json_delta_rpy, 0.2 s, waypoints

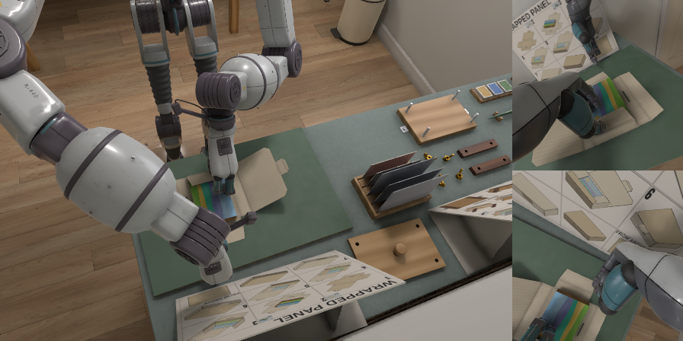R 738 -75 68, -67 6 -74, 74 -1 -67, 0, tips 30 55 100, 26 60 154, 8 55 93. L 559 -22 56, -8 -9 -99, -100 -5 8, 31, tips 21 -32 153, 30 -84 154, 6 -83 154. Base. Camera 1029 -133 940, -46 22 -86, 30 95 8

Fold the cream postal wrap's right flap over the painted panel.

{"right": {"position": {"x": 4.8, "y": 4.4, "z": -20.0}, "rotation": {"roll": 0.0, "pitch": 0.0, "yaw": 3.0}, "thumb": {"thumb_x": 0.1, "thumb_y": 0.5, "thumb_z": -0.3}, "index": {"index_x": 0.3, "index_y": -1.1, "index_z": -0.9}, "middle": {"middle_x": 0.0, "middle_y": 0.0, "middle_z": -0.1}}, "left": {"position": {"x": 0.0, "y": -0.9, "z": -14.0}, "rotation": {"roll": -0.8, "pitch": 1.0, "yaw": -0.2}, "grip": 0.36, "thumb": {"thumb_x": 0.2, "thumb_y": 1.2, "thumb_z": 0.5}, "index": {"index_x": 0.0, "index_y": -0.1, "index_z": 0.0}, "middle": {"middle_x": -0.7, "middle_y": -22.0, "middle_z": 6.8}}, "base": {"forward": 0.1, "left": 0.1, "turn_left": 0.0}}
